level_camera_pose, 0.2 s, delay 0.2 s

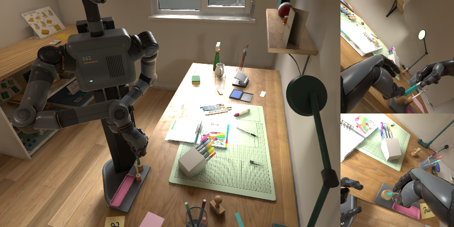R -186 728 716, -27 95 13, 85 30 -43, 6, tips 17 36 123, 24 57 124, 6 59 125, -13 41 58. L -204 773 818, 21 1 -98, -98 1 -21, 40, tips 17 -19 123, 26 -75 125, 6 -75 124, -13 -40 67. Base. Camera 863, -3 59 81, 100 5 0
R454682429473595513585530457006t500500500i500500500m500500500r500500500 L449693455521501402402501479040t500500500i500500500m500500500r500500500 B500500500

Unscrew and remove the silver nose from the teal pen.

R453682429473595485584531544000t505533484i499482493m500481489r500501499 L449693455521501402402501479039t499500500
